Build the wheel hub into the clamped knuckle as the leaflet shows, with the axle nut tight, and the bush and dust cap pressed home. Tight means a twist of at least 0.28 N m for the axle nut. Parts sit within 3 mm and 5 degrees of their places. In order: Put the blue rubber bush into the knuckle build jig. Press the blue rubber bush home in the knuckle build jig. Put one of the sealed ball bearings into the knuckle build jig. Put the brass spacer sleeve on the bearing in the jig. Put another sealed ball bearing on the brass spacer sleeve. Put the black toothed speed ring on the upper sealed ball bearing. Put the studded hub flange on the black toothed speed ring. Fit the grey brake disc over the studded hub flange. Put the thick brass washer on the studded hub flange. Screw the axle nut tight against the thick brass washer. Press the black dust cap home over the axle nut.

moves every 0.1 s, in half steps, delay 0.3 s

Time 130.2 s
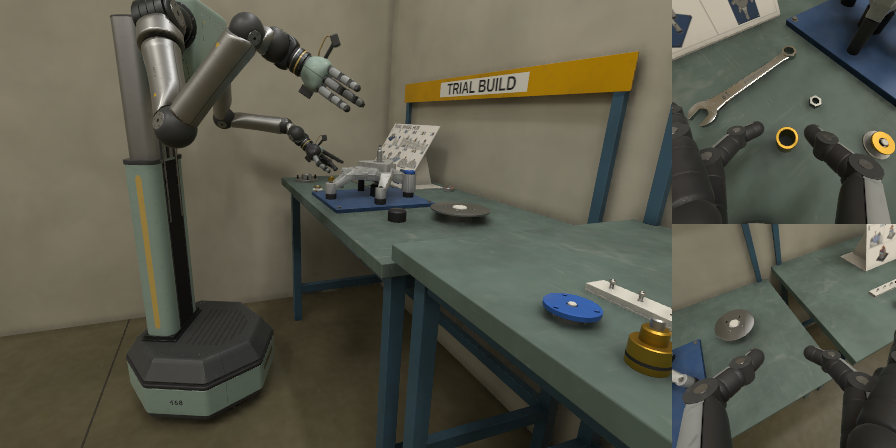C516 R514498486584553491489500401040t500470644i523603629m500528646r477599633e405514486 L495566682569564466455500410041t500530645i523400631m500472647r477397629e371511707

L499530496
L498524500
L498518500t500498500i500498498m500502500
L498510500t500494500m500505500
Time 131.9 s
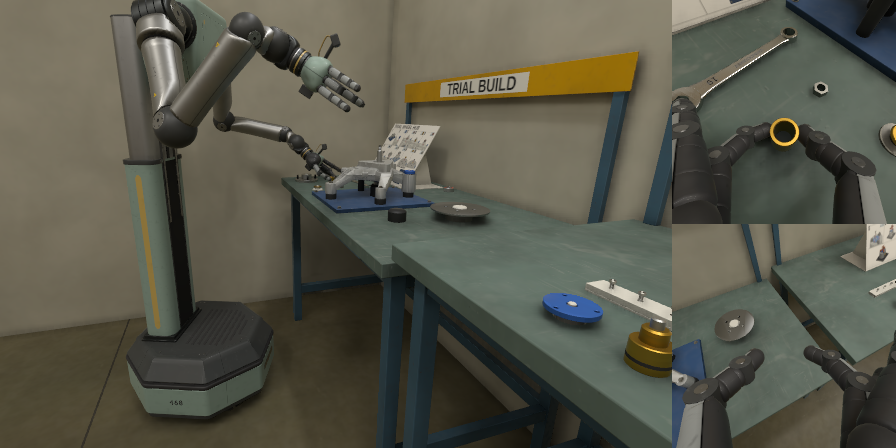C516 R514498486584553491489500401040t500470644i523603629m500528646r477599633e405514486 L495576681569564466455500410022t500521644i523410639m500481646r477406636e372514703

L515436466500488500500r500507504
L526432447500488500500r500507504e516510490
L534434432500490500500e532516488
L537438424500492500500
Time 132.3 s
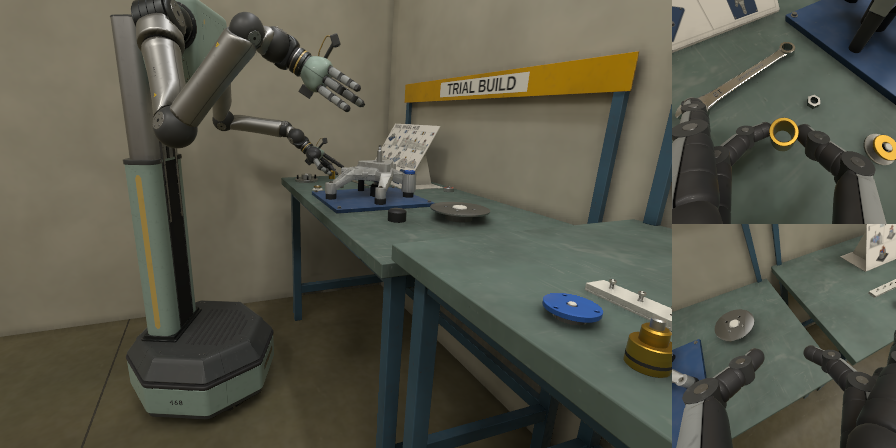C516 R514498487584553491489500401040t500470644i523603629m500528646r477599633e405514486 L497566677570564469459500409022t500521644i523416643m500481646r477414641e371514703

L537442424500494500500r500503501
L537442424500496500500
L537442422498496500500
L535444424498494500500
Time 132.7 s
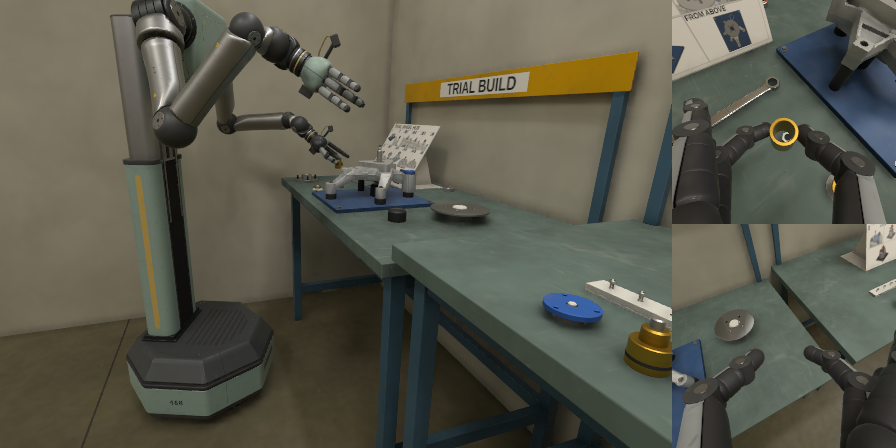C516 R514498486584553491489500401040t500470644i523603629m500528646r477599633e405514486 L505553662572565474465500406022t500521644i523416643m500481646r477420644e379518700

L537444422500494500500
L537444422500492500500
L537444424500492500500
L537444422500492500500i500495497r500501501
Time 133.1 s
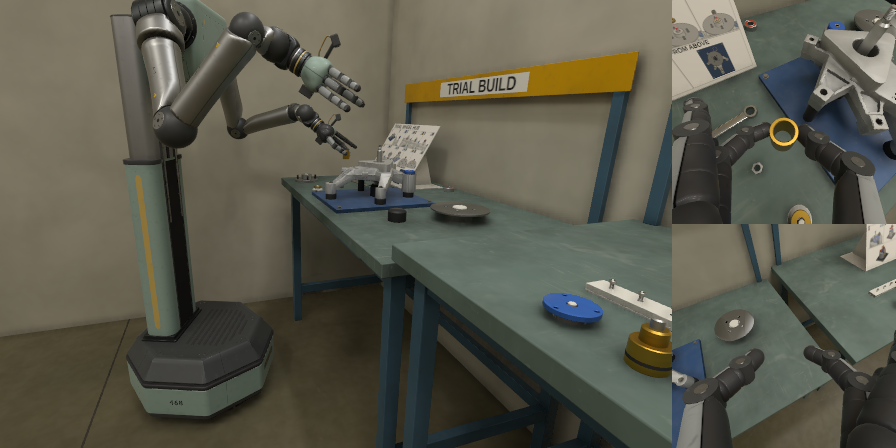C516 R514498486584553491489500401040t500470644i523603629m500528646r477599633e405514486 L513541645573564477470500405022t500521644i523416643m500481646r477421645e394523692

L537444424500492500500
L534446428500492500500
L529452435500494500500
L521462450498496498500
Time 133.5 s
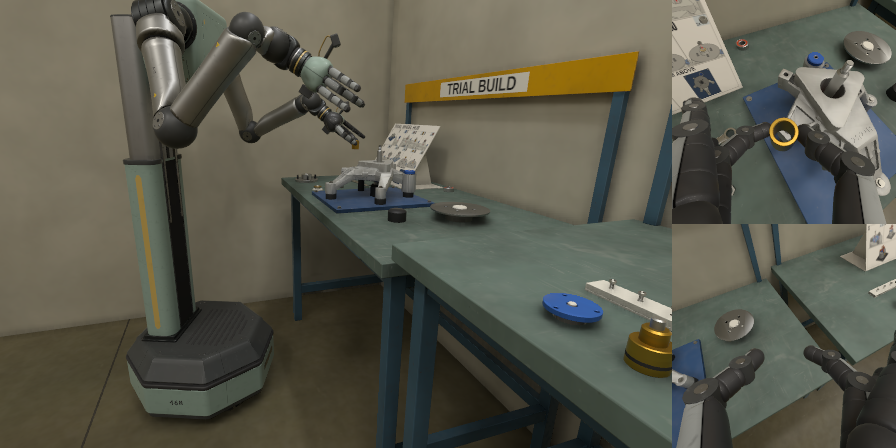C516 R514498486584553491489500401040t500470644i523603629m500528646r477599633e405514486 L522529628574565481476500403022t500521644i523414642m500481646r477422645e410526678

L515474468498496498500
L506486487
hold
L497498504500500500500
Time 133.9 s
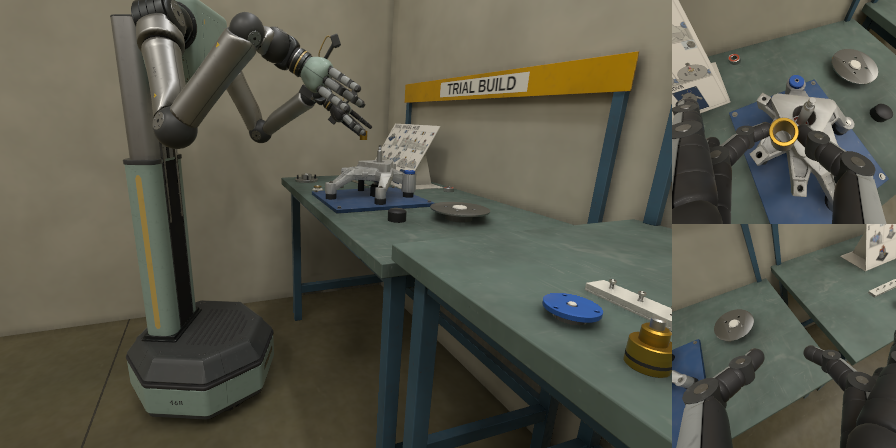C516 R514498486584553491489500401040t500470644i523603629m500528646r477599633e405514486 L527521617575564485480500402022t500521644i523411640m500481646r477422646e421524672

hold
L500498500
L509500491
L521502483
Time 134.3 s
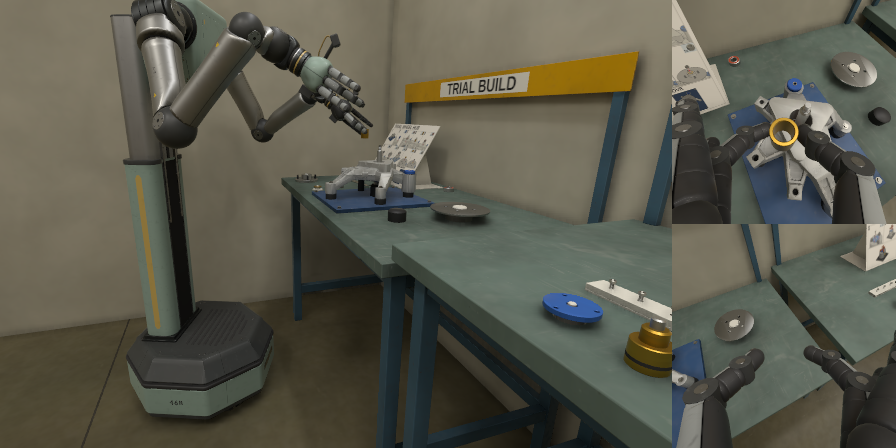C516 R514498486584553491489500401040t500470644i523603629m500528646r477599633e405514486 L527520616575564485480500402022t500521644i523411640m500481646r477422646e422524671

L530504472
L535502465
L538502461e551470499
L537504465
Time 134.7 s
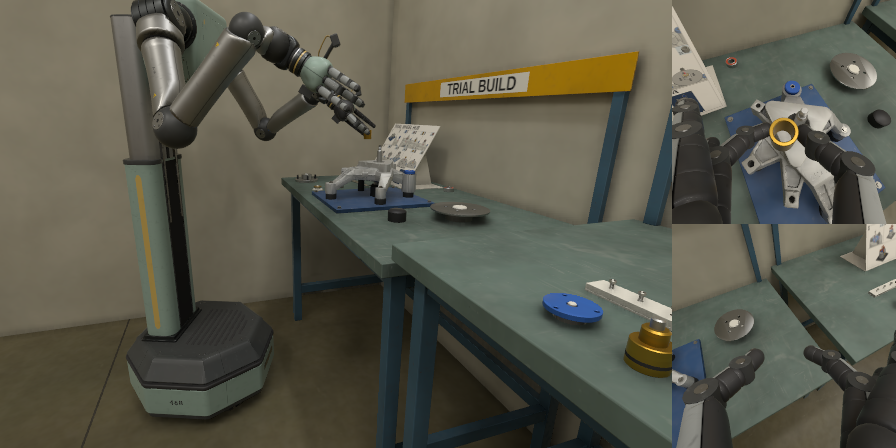C516 R514498486584553491489500401040t500470644i523603629m500528646r477599633e405514486 L532521612575564485480500402022t500521644i523411640m500481646r477422646e427521672

L528512476
L514520486
L505522497
L500520500
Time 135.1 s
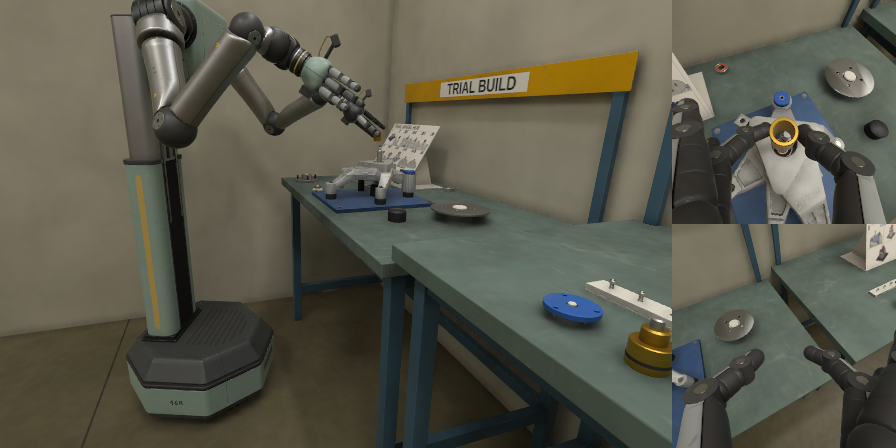C516 R514498486584553491489500401040t500470644i523603629m500528646r477599633e405514486 L540523605575564485480500402022t500521644i523411640m500481646r477422646e436515672

L498528502
L498538502
L498542502e501492520
L498542502e501492518
